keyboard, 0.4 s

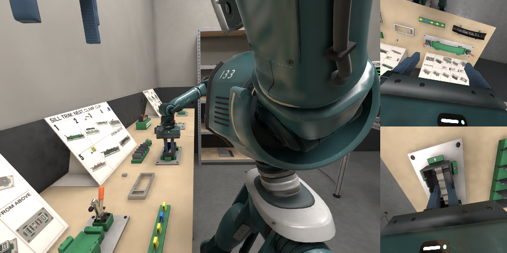R -111 353 821, 0 100 0, -100 0 3, 18. L -160 -70 261, 0 100 0, -2 0 -100, 110. Base. Camera 386, -1 27 96, 100 2 0

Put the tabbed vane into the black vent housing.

R> r23
